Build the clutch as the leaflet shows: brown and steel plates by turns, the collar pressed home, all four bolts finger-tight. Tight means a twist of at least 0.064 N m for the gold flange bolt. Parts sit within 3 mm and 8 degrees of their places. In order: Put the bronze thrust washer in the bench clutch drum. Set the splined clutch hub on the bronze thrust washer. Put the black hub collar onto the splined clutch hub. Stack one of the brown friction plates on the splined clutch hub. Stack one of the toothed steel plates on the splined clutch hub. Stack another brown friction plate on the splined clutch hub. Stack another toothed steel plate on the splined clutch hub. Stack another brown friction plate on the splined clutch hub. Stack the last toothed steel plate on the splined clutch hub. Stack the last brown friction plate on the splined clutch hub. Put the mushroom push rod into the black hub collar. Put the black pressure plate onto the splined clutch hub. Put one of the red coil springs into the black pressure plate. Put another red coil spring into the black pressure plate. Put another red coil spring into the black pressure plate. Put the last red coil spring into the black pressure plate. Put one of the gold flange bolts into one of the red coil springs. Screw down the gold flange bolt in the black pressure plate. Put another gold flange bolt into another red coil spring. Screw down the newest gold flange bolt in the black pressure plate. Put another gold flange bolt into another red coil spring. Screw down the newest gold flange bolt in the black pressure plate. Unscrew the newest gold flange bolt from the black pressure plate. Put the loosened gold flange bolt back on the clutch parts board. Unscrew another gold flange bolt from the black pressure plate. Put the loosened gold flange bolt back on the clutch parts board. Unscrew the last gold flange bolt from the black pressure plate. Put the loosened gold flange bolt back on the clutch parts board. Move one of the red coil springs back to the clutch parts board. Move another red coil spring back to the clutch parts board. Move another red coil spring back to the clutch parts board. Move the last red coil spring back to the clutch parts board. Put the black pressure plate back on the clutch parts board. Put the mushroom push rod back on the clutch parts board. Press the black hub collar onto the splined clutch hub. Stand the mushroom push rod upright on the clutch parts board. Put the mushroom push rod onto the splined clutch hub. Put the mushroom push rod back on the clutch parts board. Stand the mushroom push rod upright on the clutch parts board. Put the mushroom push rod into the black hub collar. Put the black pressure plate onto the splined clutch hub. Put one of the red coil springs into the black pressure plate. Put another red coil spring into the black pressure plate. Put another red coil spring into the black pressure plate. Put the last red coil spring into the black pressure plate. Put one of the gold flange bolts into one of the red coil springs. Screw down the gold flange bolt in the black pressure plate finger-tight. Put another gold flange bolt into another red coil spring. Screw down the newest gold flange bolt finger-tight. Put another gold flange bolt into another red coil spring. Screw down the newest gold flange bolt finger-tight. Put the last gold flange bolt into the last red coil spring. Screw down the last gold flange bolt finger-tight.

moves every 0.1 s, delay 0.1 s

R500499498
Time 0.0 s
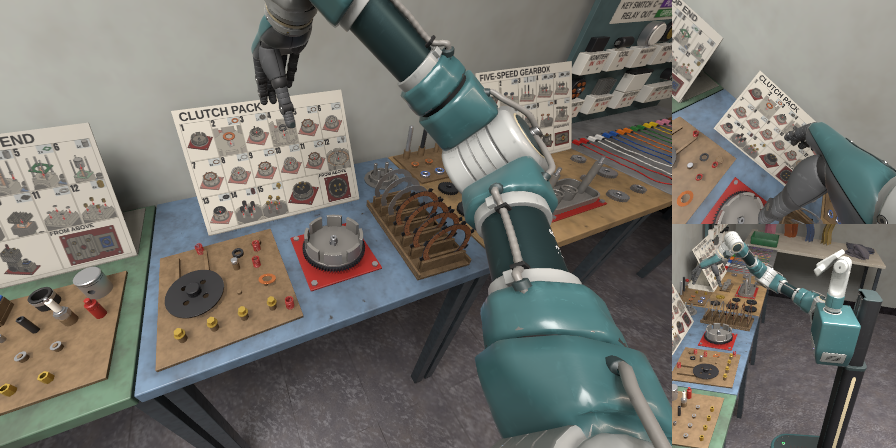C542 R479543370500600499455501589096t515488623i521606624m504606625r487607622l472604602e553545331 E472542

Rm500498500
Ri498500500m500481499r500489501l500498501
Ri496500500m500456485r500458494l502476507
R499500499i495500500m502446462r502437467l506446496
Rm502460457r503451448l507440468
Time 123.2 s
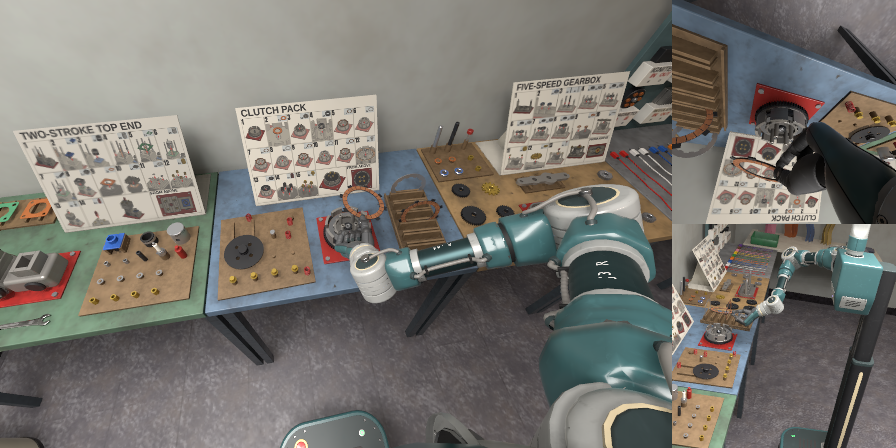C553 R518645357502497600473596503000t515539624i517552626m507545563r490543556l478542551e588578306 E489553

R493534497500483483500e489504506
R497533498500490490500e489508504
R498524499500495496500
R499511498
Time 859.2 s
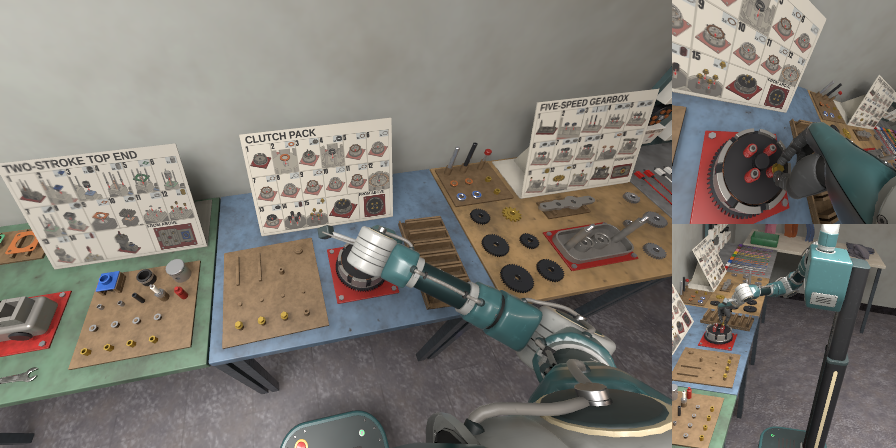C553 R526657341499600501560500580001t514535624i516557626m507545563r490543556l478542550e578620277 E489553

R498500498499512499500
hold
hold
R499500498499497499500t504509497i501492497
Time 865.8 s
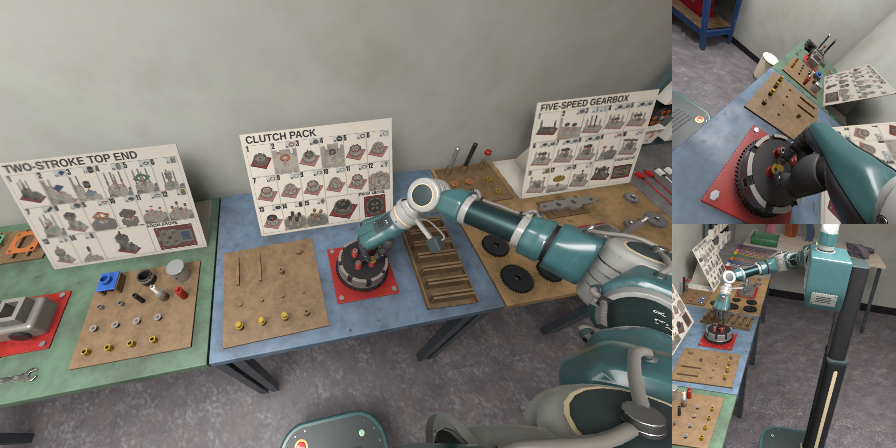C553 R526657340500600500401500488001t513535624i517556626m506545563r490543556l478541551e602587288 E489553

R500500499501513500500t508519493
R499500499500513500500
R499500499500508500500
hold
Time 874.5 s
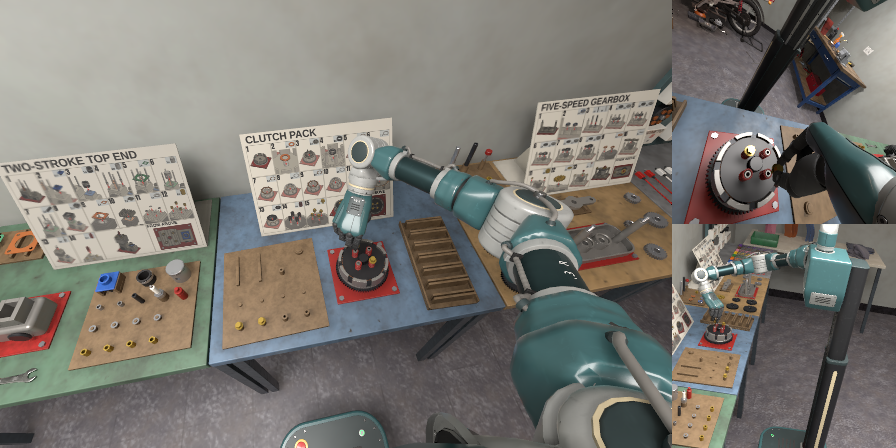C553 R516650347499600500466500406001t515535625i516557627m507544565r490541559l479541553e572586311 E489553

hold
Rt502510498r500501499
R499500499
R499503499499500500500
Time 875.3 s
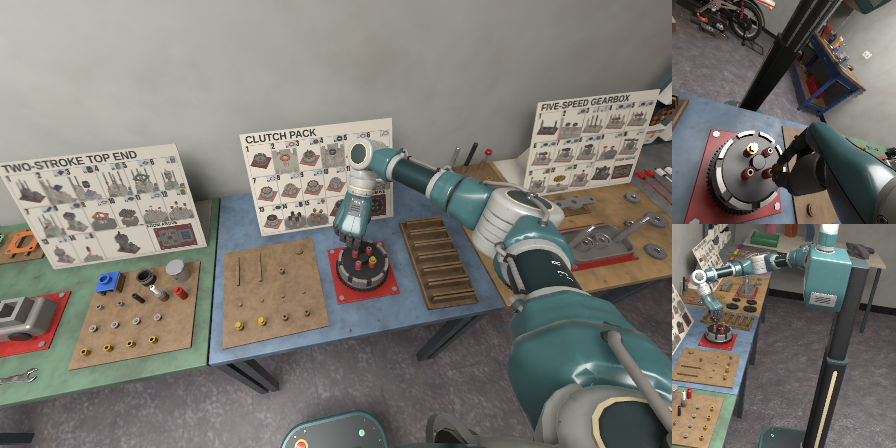C553 R516652347498600497467497406001t515535625i516557627m507544565r490542558l479541553e570587312 E489553

R499505498499500501500
R499505499
R499505499
R499505499
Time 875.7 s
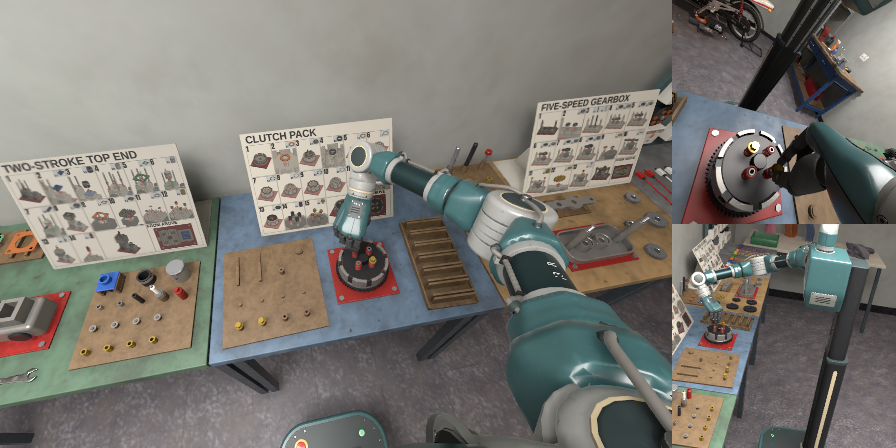C553 R516654347497600496467495406001t515535625i516557627m507544565r490542558l479541553e568588312 E489553

R500505498
R499505498
R499499499
hold
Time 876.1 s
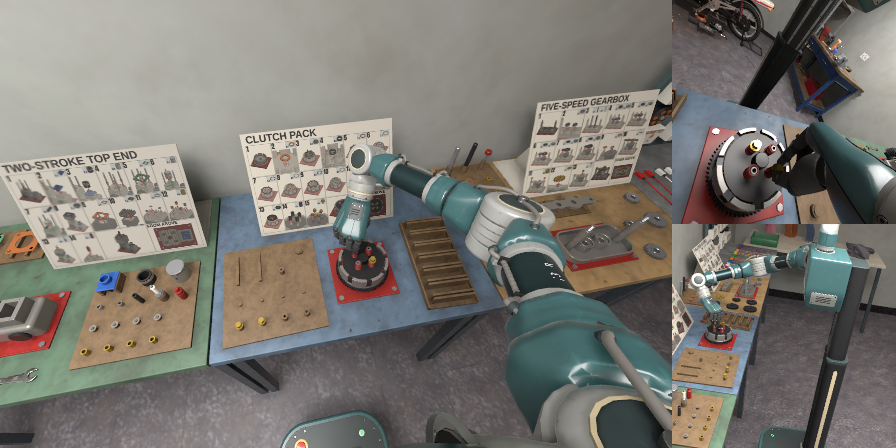C553 R516655347497600496467495406001t515534626i516557627m507544565r490542558l479541553e568589312 E489553

hold
hold
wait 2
R500499498503497498500t501506498i500494498
R501498498505494497500t500501500i500499500
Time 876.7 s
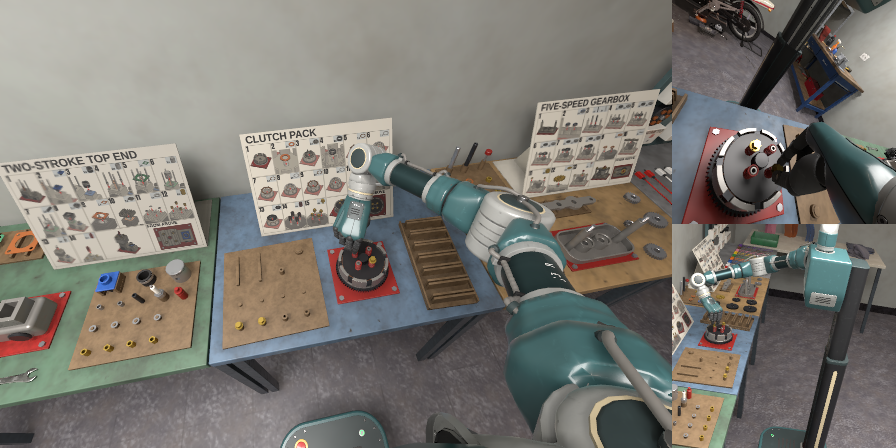C553 R516655347497600496467496406001t515535625i516557627m507544565r490542558l479541553e568588312 E489553

R500499498503490498500t500499500i500501500
R500500499501487499500t500498500i500501500
R500501499500490499500t500498500i500501500
Rt500497500i500502500
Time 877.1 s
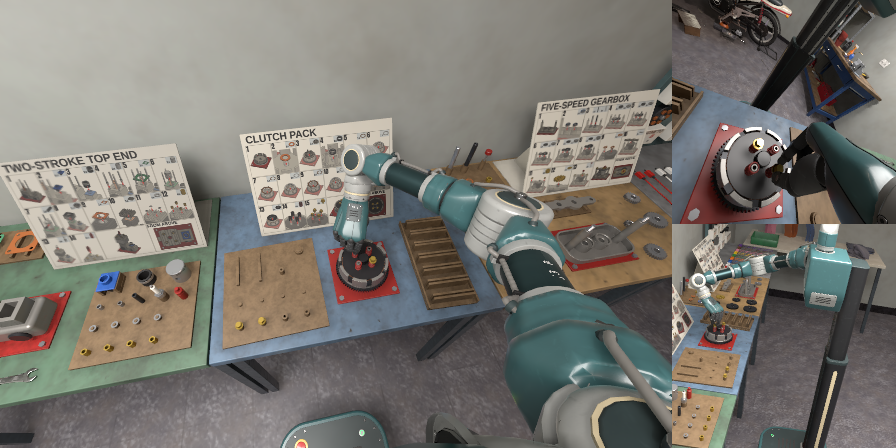C553 R516655347500600500483500402004t515533626i516559627m507544565r490542558l479541553e566587313 E489553

Rt500494499i499507498m500500502r500500502l500500502
Rt500496499i499508497r500500503
Rt500499499i499505498m500498504r500500504l501497503
Ri500501500m500498504r499500503l501498503
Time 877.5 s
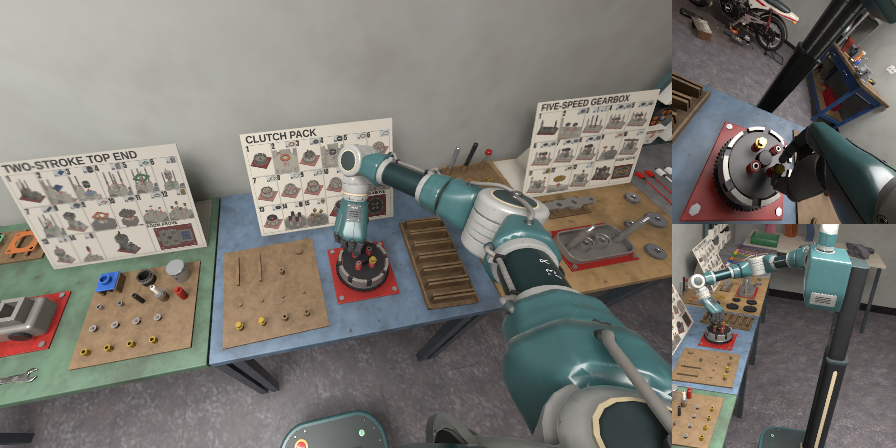C553 R516655347501600500484500401012t515528625i515565625m507544567r490542561l478541555e566587313 E489553

Rt500505500m500500507r500499505l500499504
R498499498500501500500t500506500i500497501
R499499499500503500500i500496500l500500502
R499499499500505500500t500505500i500495500
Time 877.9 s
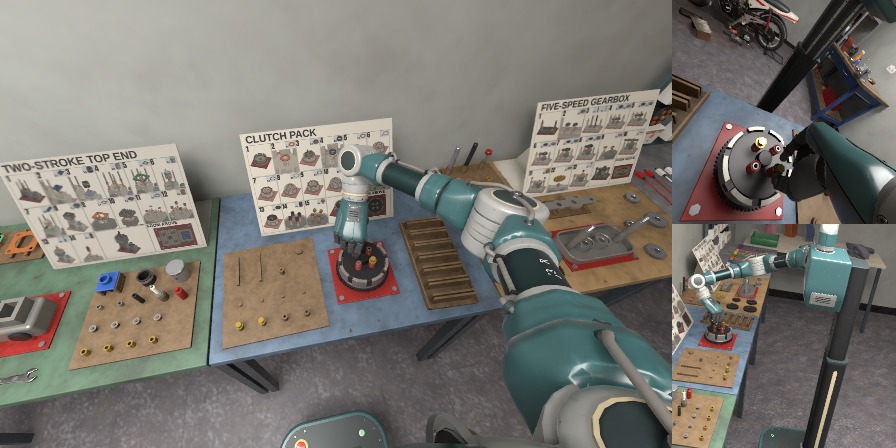C553 R516655347501600500483500401006t515533625i515565626m507543574r490541566l478539559e566588313 E489553

R499500499500508500500t500505500i501494500
R499500498501517500500t500501500i501495500
R500500498501529500500t500499500i501494500
R500500498501542501500t500506498i500496499m500500499e533504484
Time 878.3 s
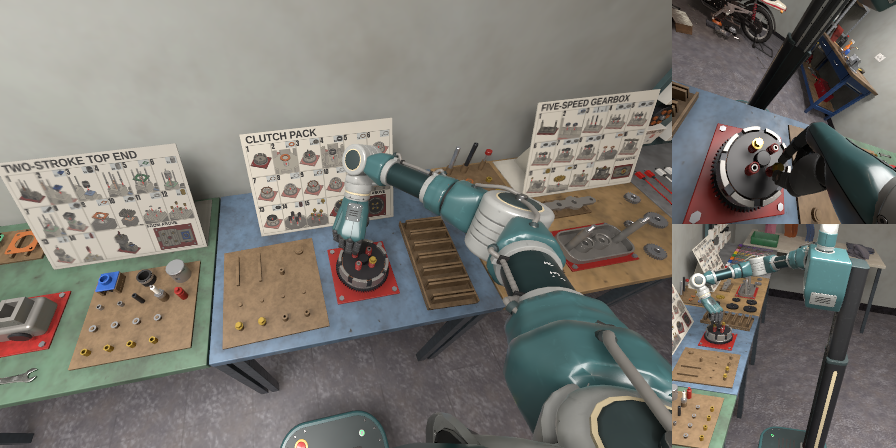C553 R516655347501600500463501407002t515534625i516559626m507543575r490541566l479539559e572589310 E489553

R500500499500553501500t501512496i501494497m500500497r500500498l500500498
R500500499500557501500t502516495i501491496r500500497l501500497
R499500499501557501500t503514496i502490496m500500497
R498499499501554501500t503512496i502489496m500500497r500500497l501501497e538496472
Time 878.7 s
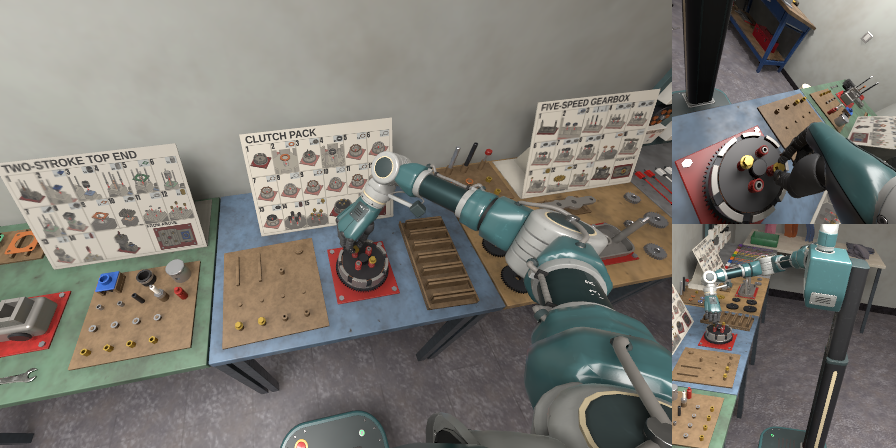C553 R516656347501600500409501459000t514537624i516559625m507543572r490541564l479539557e589590299 E489553

R498499499501550501500m500500497r500500497
R498500499501546501500m500500497l500500498
R498499499501543501500m500500497r499500497l500500498e517504479
R498499499501541501500e508521475
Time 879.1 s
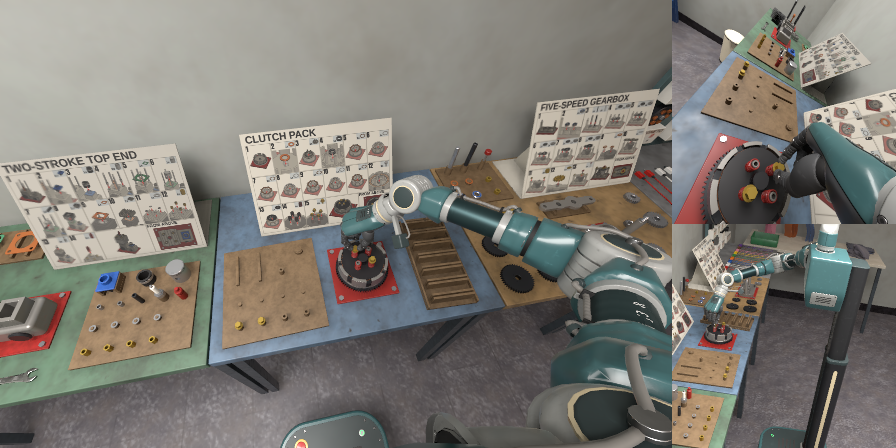C553 R516656348501600500402501522000t515536624i516559625m507544569r491541561l479540555e598588292 E489553

R498499499501543501500m500500497r500501497l500501498e498539469
R498499499501546501500e485551465
R499499499501550500500i501490497m500500497r500501498l500501498e475550470
R499499500501555499500
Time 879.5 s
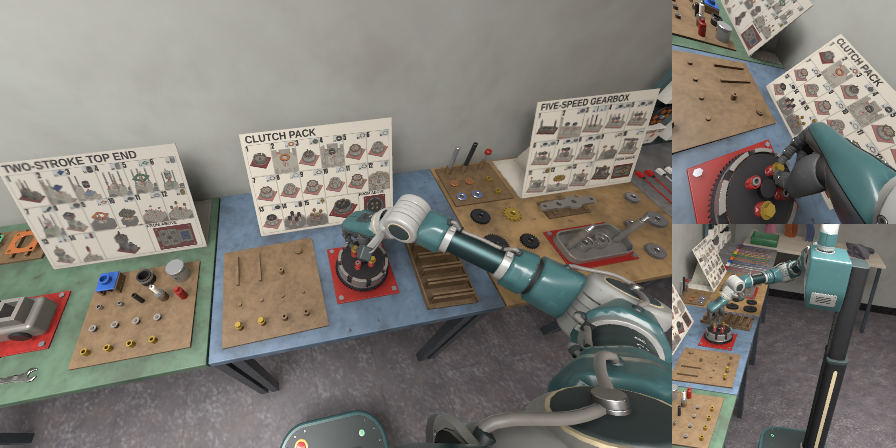C553 R515656348500600500434500576000t515536624i516558625m507544565r490541558l479540552e597603280 E489553

R499499500501558500500
R499499500501559500500t503512496m500501499r500501499l500501500
R499499500500559499500
R499499499500559499500e437523507
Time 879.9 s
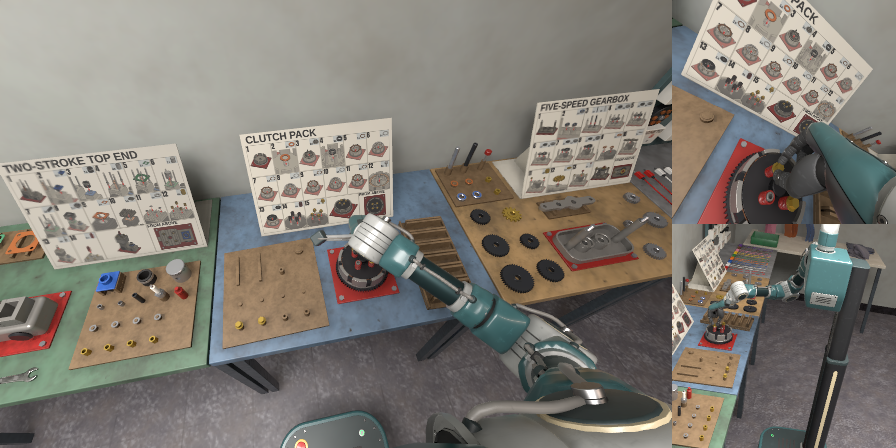C553 R516656348499600500522500597000t515536624i516558625m507544563r490542556l478542551e572624274 E489553

R499499498500550499500
R499498498500527499500
hold
R499499499499501499500
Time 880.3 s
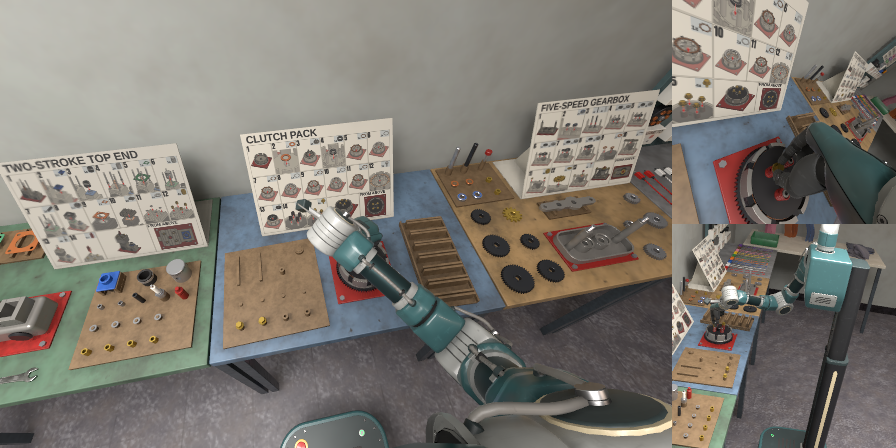C553 R517656348499600501571500571000t515536624i516558625m507545563r490542556l478542551e559628275 E489553

R499499499
hold
R499499499500499500500t502508498i501494498
R499499498500496500500t500501500i500499500
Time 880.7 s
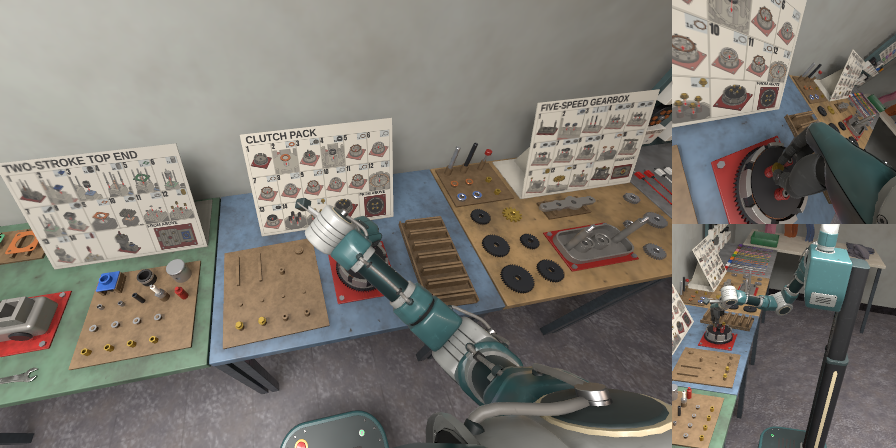C553 R516656348500600500571500570000t515536624i516558625m507545563r490542556l478542551e558628276 E489553

R500498498500487500500t500499500i500501500
R500498499500469499500t500499500i500501500
R500499499500453499500t500498500i500502500e553483496
R500499498500447500500t500498500i500503500
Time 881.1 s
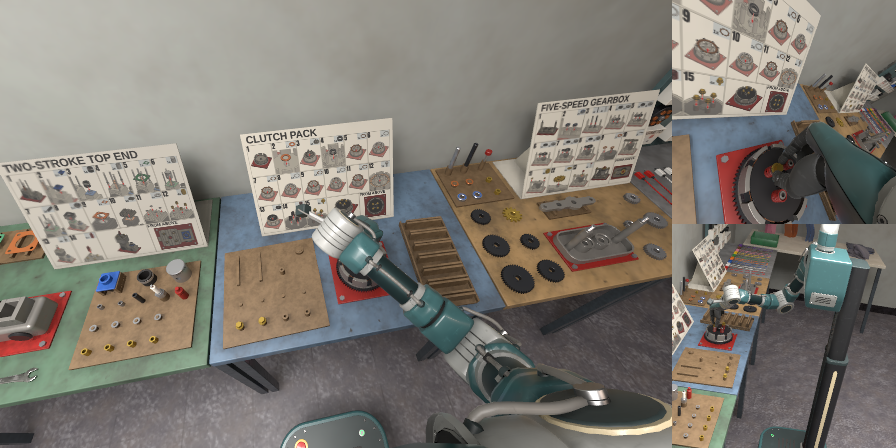C553 R517655348501600500545500589004t515534625i516560626m507545563r490542556l478542551e572624274 E489553

R499499498499446500500t500496500i500504500
R498499498499445500500t500496499i500502499m500500501r500500501
R499499499500447501500t500498500i499501500m500500502r500498503l500500503
R499499499500450501500t500499500m500499507r500498506l501498505
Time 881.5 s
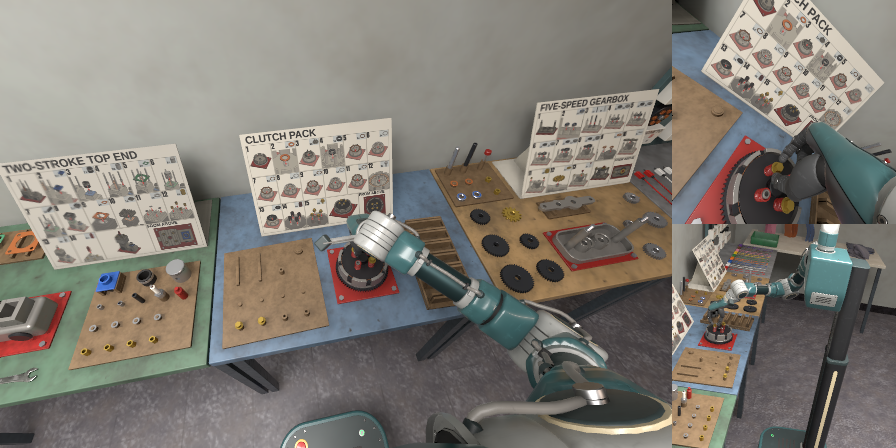C553 R516655347502600499476501597009t515530625i516564625m507545563r490542556l478542551e587615275 E489553

R499499499500452501500m500499505r500499504l501497504e525460521
R500499500499454501500m499498505l500498504
R500499500499456501500m499499504r500500502l500499504e506470524
R499499499499456501500l500500502e498474527
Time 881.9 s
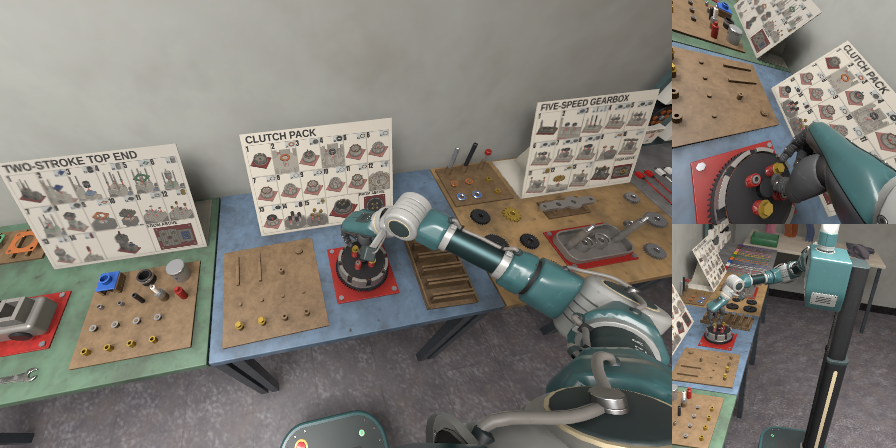C553 R516655347501600500414501551009t515530624i515564626m506543570r490541562l478539557e598597285 E489553

R500499500500455500500m500500502r500500502l501500502
R500499499500453500500m500501502r500500502
R498499498499450500500
R498499499499447500500r500500502
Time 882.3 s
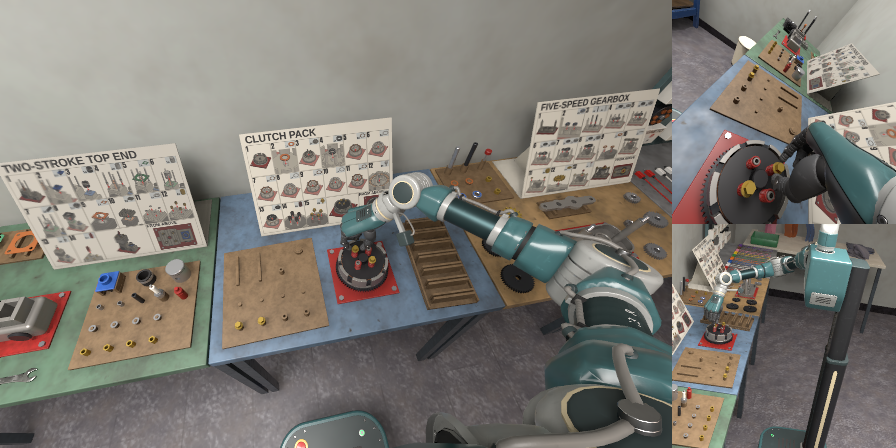C553 R516655347501600501401501486009t515529624i515564626m506543573r490540564l479539560e590594296 E489553

R499499499499446500500m500501501
R499499498499446499500e457490532
R499498498499446499500m500500501
R499498499499446498500e457487526
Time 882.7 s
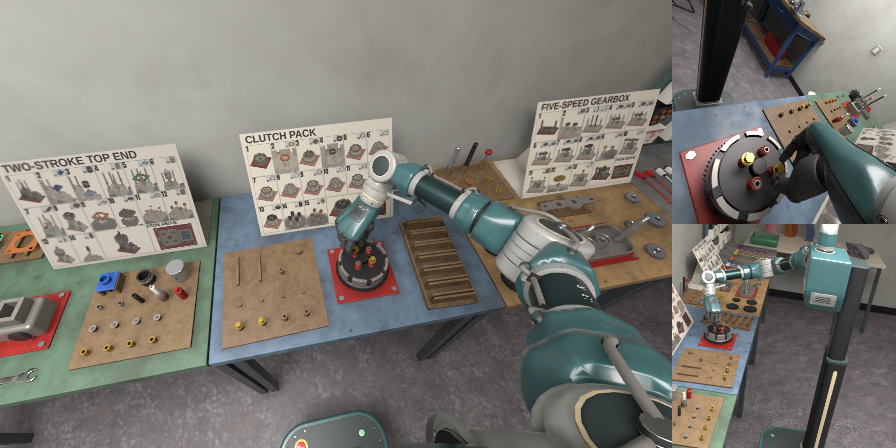C553 R516655347499600501441500419009t515529624i515564626m506544574r490540566l479539560e573591308 E489553

R500500499499446498500
R500499500500446498500e465486518
R499499499500446499500e472478517
R500499499500452499500e480476514
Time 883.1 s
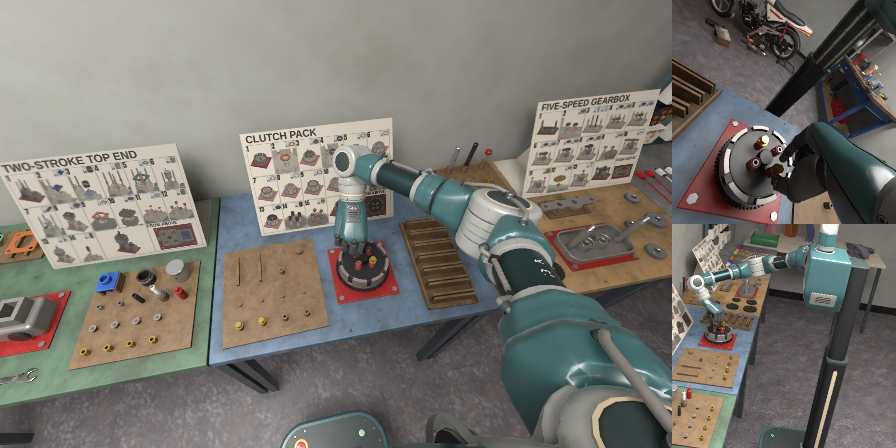C553 R516655347499600500517500401009t515529624i515564626m506543574r490540566l479539560e560584316 E489553

R500499499500472498500
hold
R500500499
hold
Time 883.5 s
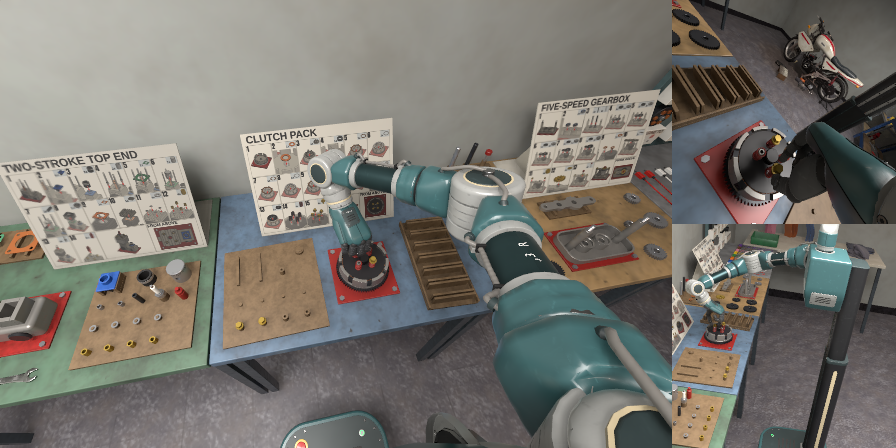C553 R516656347500600500550500413009t515529624i515564626m506543574r490540566l479539560e558581318 E489553

hold
R499499499500501500500t500501500i500498500
R499499499500503500500t500505500i501494500
R499499499500505500500i501494500
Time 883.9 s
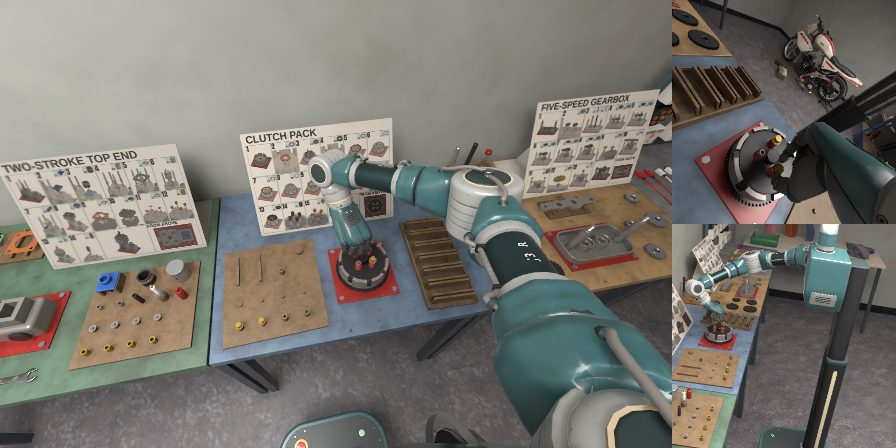C553 R516656347500600500549500413008t515530624i515563626m506543574r490540566l479539560e557581318 E489553

R500500499500508500500t500505500i501494500
R500500498500517500500t500505500i501494500
R499500498501529500500t500503499i500496499
R499500499501542501500t501507498i501493497m500500498r500500499l500500499
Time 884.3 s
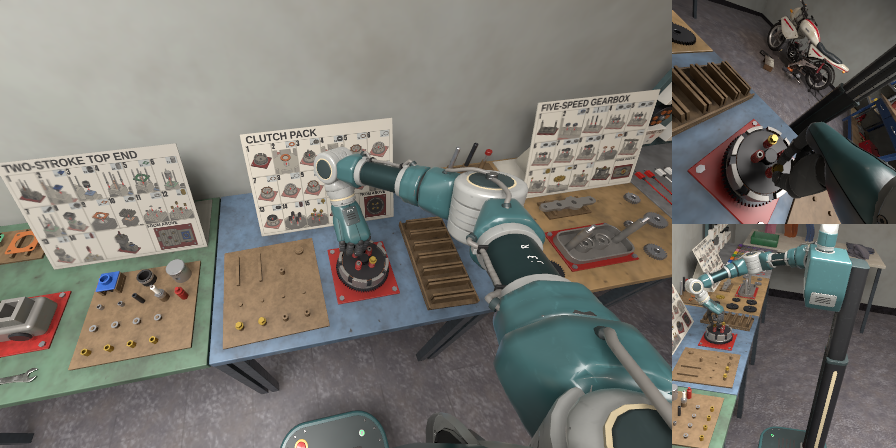C553 R516656347501600500524500403002t514534625i516557627m506543574r490540566l479539560e560583317 E489553

R499500499501551501500t502512496i502489495m500500497r500500497l500500497e528506490
R500500499500554501500t502512496m500500497l501500497
R499500499500555501500m500500497r500500497
R499500499500555501500m500500497r500500497l501501497e543504478
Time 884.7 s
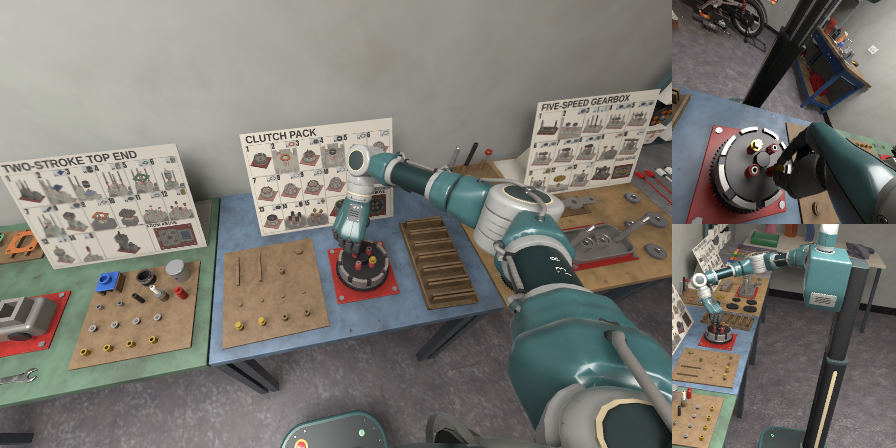C553 R516656347500600500457500410000t514535624i517557625m506543571r491540563l479539557e570585313 E489553

R499500499501555501500t503510497i501489496m500500497
R499500499501555500500m500500497r499500497l500500498
R500500499501554501500m500500497r499500497l500500498
R500500499501549501500e534492476
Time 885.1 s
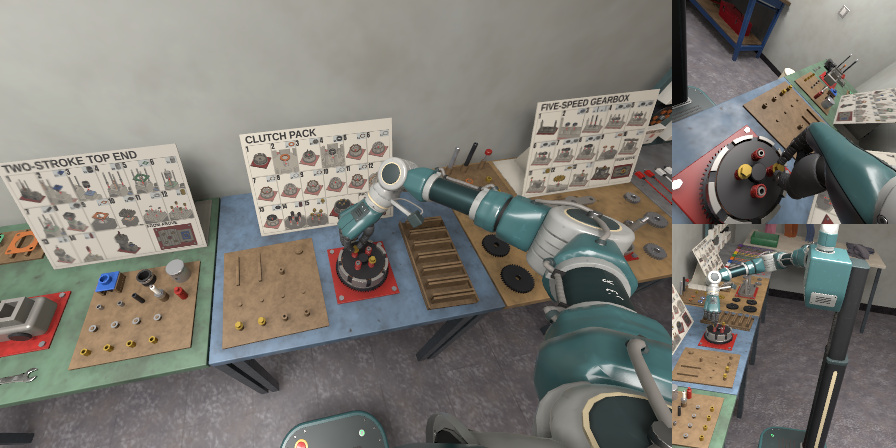C553 R516656348501600499402501479000t515535624i516557625m506544567r490540559l479540554e592586299 E489553

R500500499501543500500m500500497r500501498l500501498
R499500499501540500500
R499500498501538501500e514502484
R499500497501537501500m500501498r500501499l500501499e509516480
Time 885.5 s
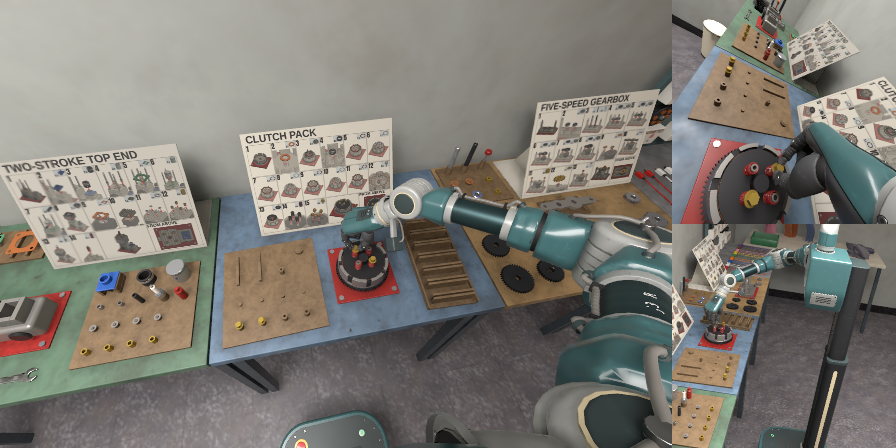C553 R516656348501600499408501539000t515535624i516557625m506544564r490541557l479541552e600584292 E489553

R498500498501538500500e502530477
R498500498501542500500e493544473
R499499499501547500500r500501499e483552472
R499499499501552500500
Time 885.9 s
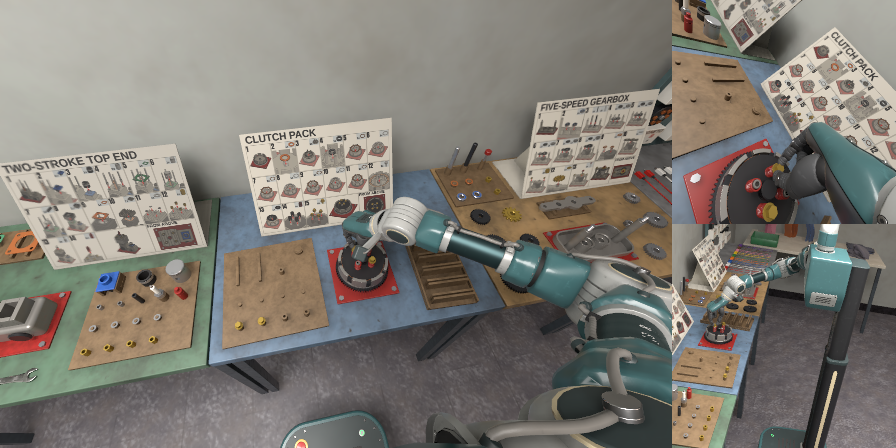C553 R516656348500600500440500580001t515535624i516557625m507545563r490542557l478542551e599595285 E489553

R499500499501555500500
R499499499500556500500
R499499499500556500500
R498499498500556499500e443529506
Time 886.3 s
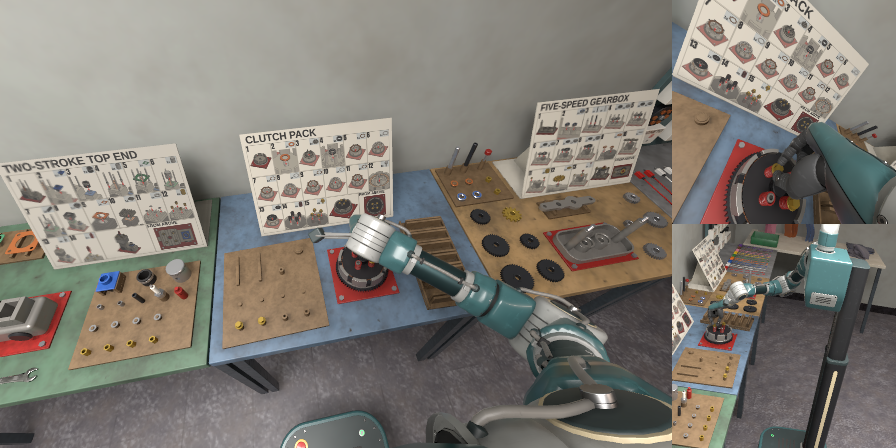C553 R516656348499600500527500596001t515535624i516557625m507545563r490542556l478542551e580617279 E489553

R498499498500554499500t503511496r499501500
R498499498500535499500
R498499498499513499500
R498498498499502499500
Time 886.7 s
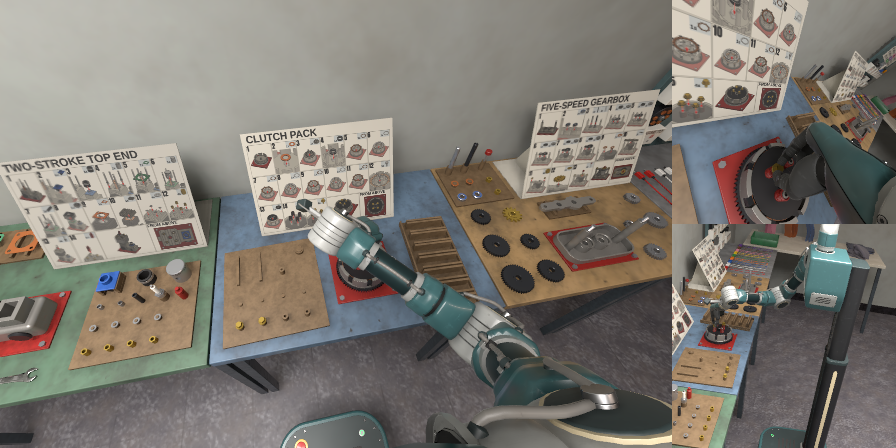C553 R517656348499600501571500571001t515535624i516557625m507545563r490543556l478542551e565623280 E489553

hold
Rt502509497i501492497
R499499498500498499500t501503499i501497499
R499499498500493499500t500499500i500501500
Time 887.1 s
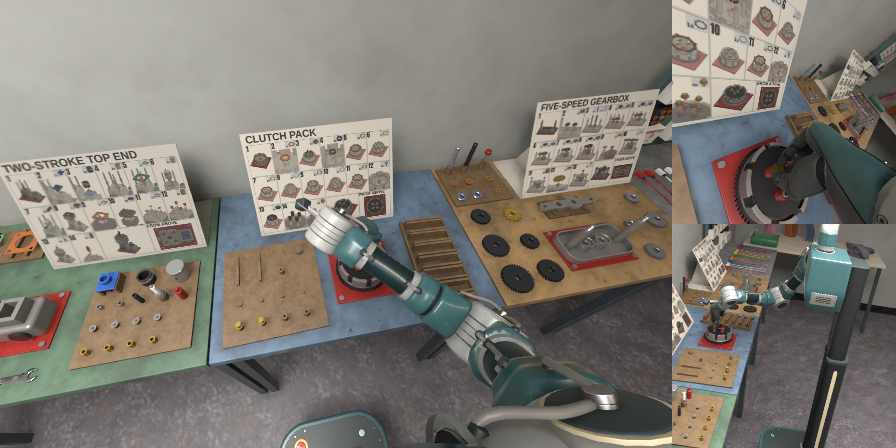C553 R516656347500600500570500571002t515535624i516558625m507545563r489543556l478542551e564623281 E489553

R500498498500476500500t500498500
R500498499500457500500t500498500i500501500e548481496
R500499499500448500500t500497500i500501499
R499499498499446500500t500496500i499503499
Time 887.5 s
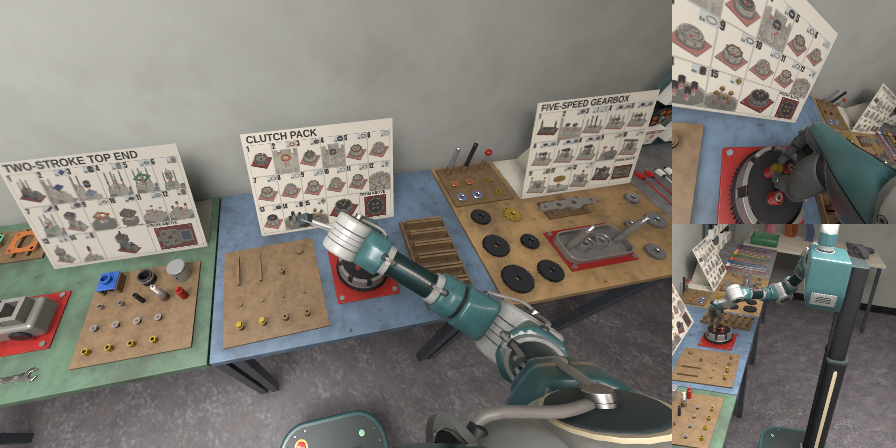C553 R516656348501600500524500597005t515532624i516560625m507545563r489543556l478542551e580617280 E489553

R499499498499446500500
R498499498500446500500t500499500e542460505
R499499499500447501500t500501500i500502500m500500502r500499502l500499501
R499500499499449501500t500501500m500499505r500498503e525454519
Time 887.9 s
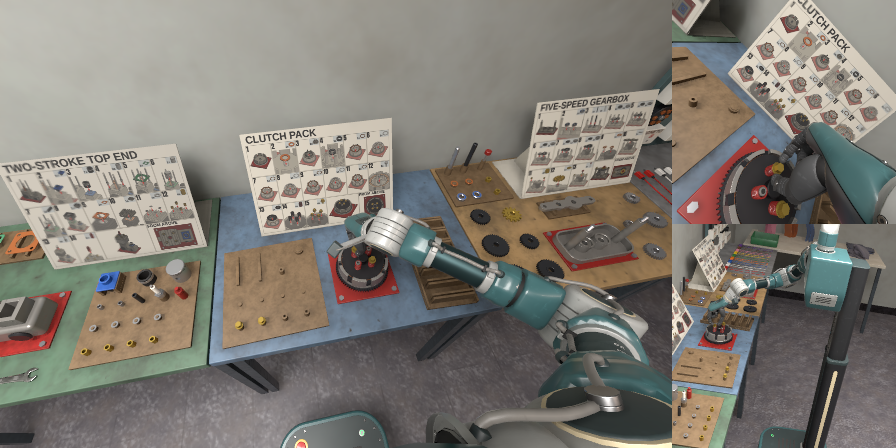C553 R516656347502600500448501585009t515530624i515563625m507545563r490543557l478541551e597601281 E489553

R499499499499454501500m500499504r501497504l501498505e516452526
R501498500500460501500m500499507r500499506l501499504e507457526
R501499500500463501500t500499500m500500504
R501499500499462500500m500501504r500500504l500500502
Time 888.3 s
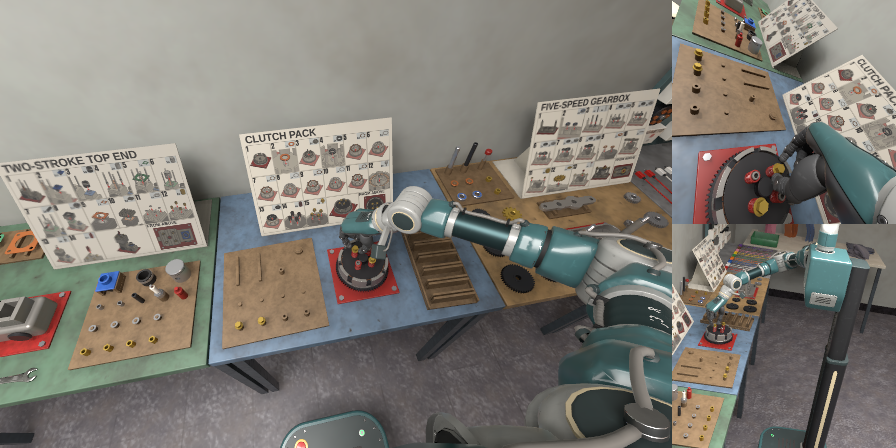C553 R516655347501600500411501545009t515530624i515564625m507543570r490540562l479540556e601587289 E489553

R499499499499461500500m500500502
R498498499499459501500m500500502r500500502l500500502
R498499499499454500500m499500502
R499499499500448500500m499500502l500500502e464503527
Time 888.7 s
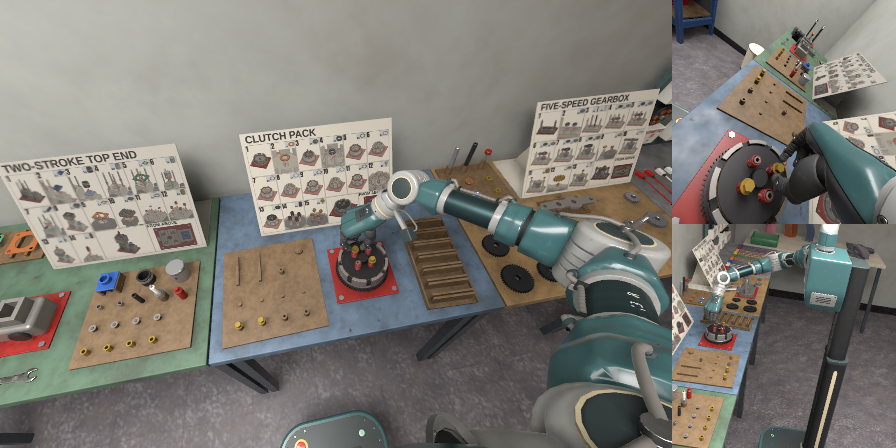C553 R516655347501600500401501487010t515529624i515564625m507543572r490540565l478539558e595586296 E489553

R499499499500446500500
R499499499500446499500m500500501l501500501
R499500498499446499500e454493527
R500500499500446498500
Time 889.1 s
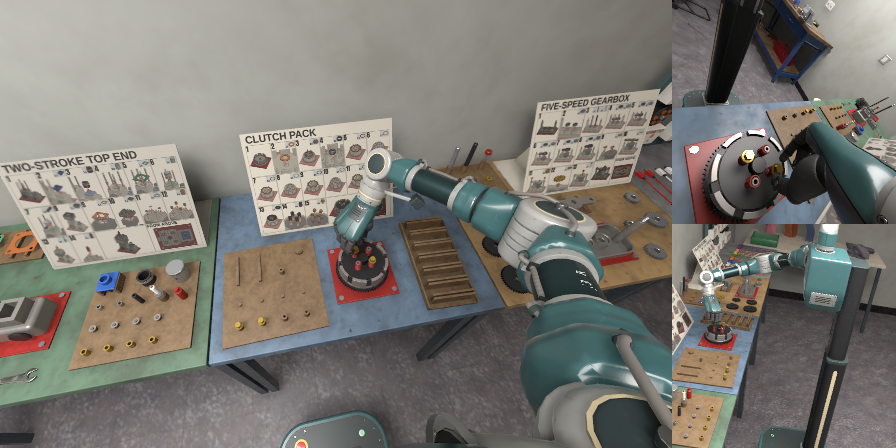C553 R515655347499600500448499415009t515529624i516564625m506543574r490540566l479539559e574586310 E489553

R501499500500446498500
R501500499500446498500e463492515
R500500499500446498500
R500500499501451498500
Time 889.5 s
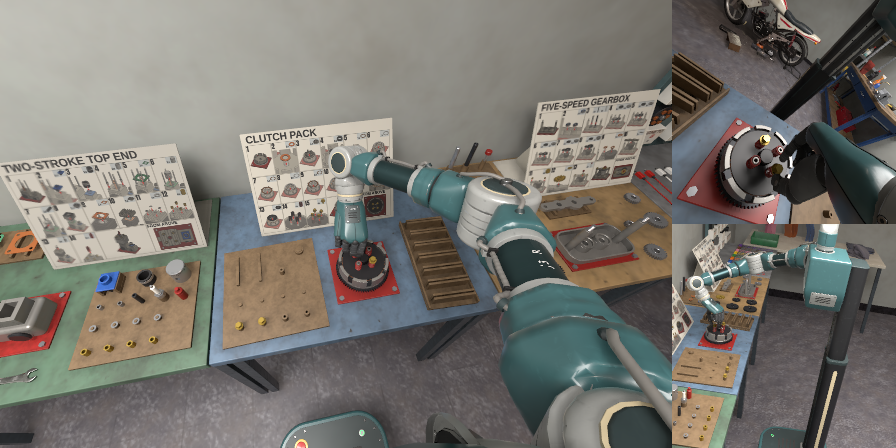C553 R516655347499600500525500403009t515529624i516564625m506543574r490541566l479540559e560583317 E489553

R500500499501470498500
hold
R500500499500499499500
R500500499
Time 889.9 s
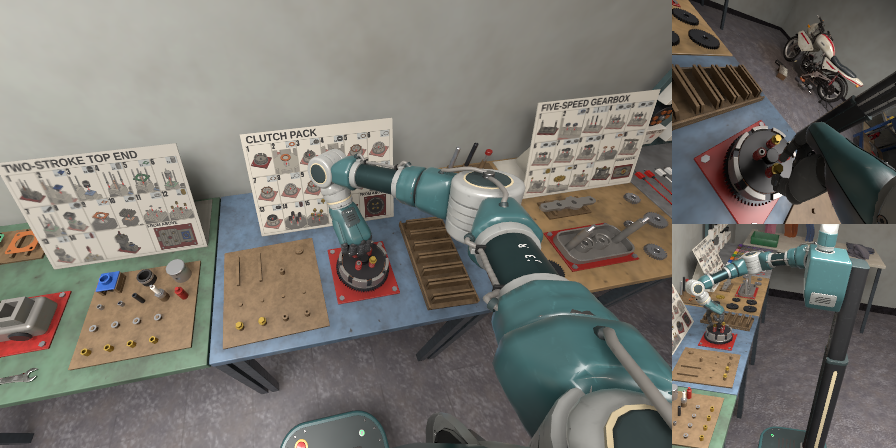C553 R516656347500600500549500413009t515529624i516564625m506543574r490541566l479540559e557582318 E489553

Rt500502501i500499501
R499499499500501500500t500504501i500497501
R499499499500502500500t500504500i500496500
R500500499500504500500t500506500i500494500
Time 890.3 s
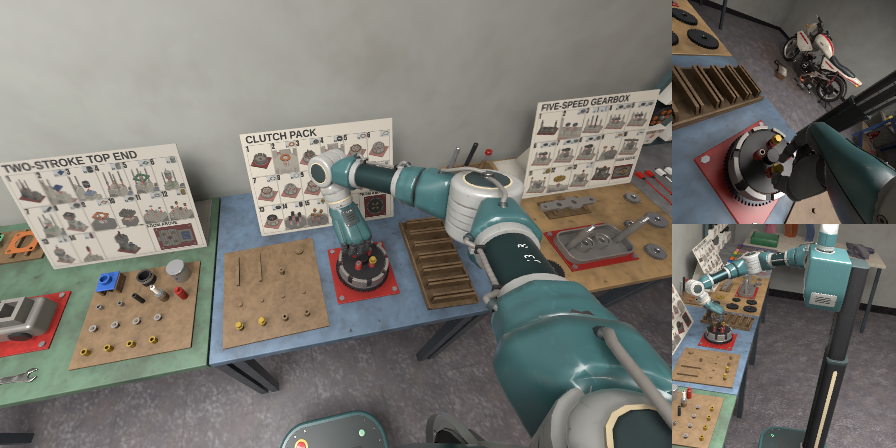C553 R516656347500600500548500412005t515532625i516562626m506543574r490541566l479540559e557582318 E489553

R500500499501509500500t500506500i501494500e502499500
R500500499501519500500t500501500i501494500
R499499499500531500500t500503499i500497499
R499500499500543500500t501507497i501492497m500500499r500500499l500500499
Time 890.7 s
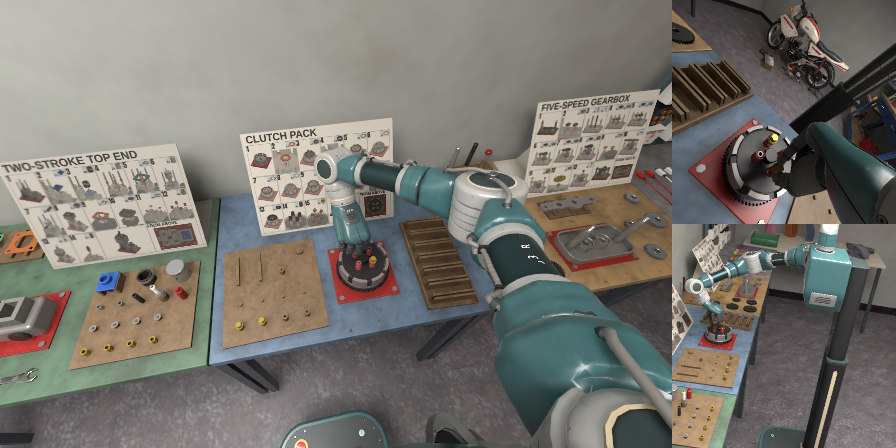C553 R516656347500600500522500402002t514534625i516558626m506543574r490541566l479540559e560583317 E489553

R499500499501551501500t502513496i501490496m500500497r500500497l500500497e528506490
R499500499501554501500t502513496i502488496
R499500499501555501500m500500497r500500497l501500497
R499500499501555501500m500500497r500500497e544505478
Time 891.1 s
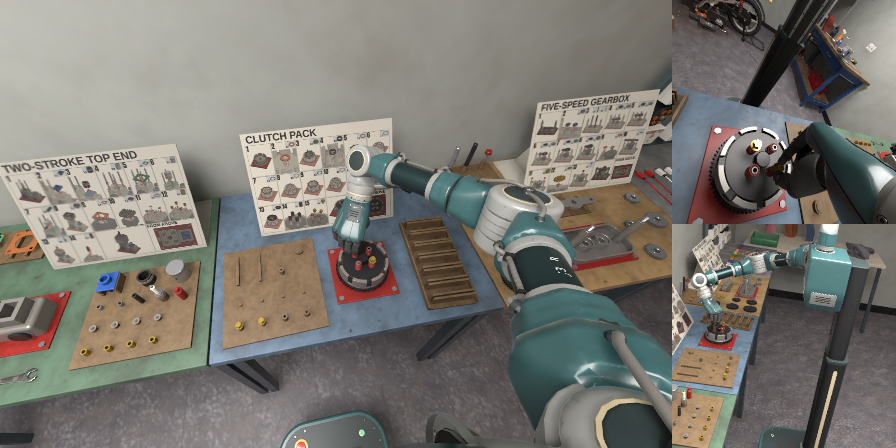C553 R516656347501600500447501415000t514535624i516557626m506544571r490540563l479540556e574586310 E489553

R499500499501555501500m500500497l501501498
R499500499501556501500t503512496m500500497r500500497l500500498
R499500499501554501500e539495473
R500500499501548501500m500500497r500501497l500500498
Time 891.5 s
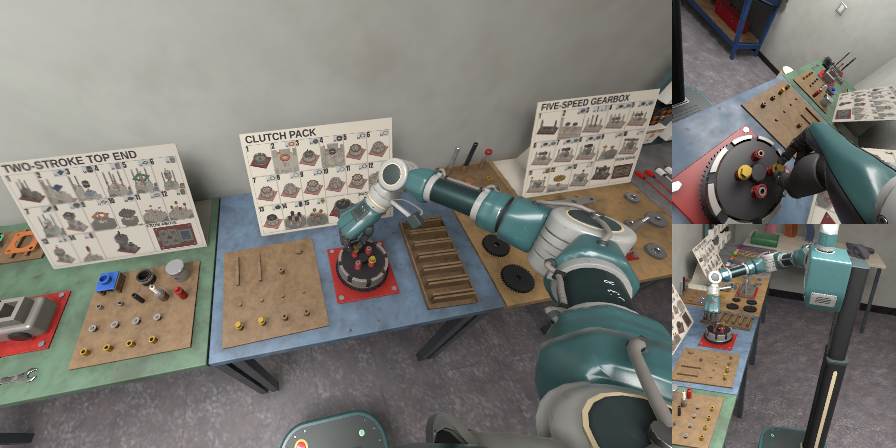C553 R516656348501600500402501481000t515536624i516557626m506544568r490540560l479540554e592585299 E489553

R500500499501543501500
R499500499501540500500m500500497r500501498l500501498
R499500498501538500500e513503485
R498500498501536501500m500501498r500501499l500501499e508517481
